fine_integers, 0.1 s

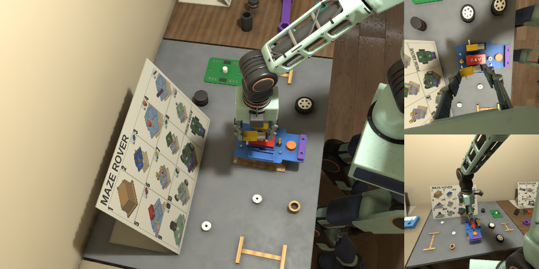R 350 185 152, 3 -9 -100, -93 -37 0, 62. Base. Camera 148 757 1140, 28 -44 -85, -90 -42 -8
35029,18489,15178,25520,-17361,1190,6162,0,0,0

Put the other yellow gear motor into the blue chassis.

33862,19300,14277,24843,-18368,1054,5303,-15,0,0
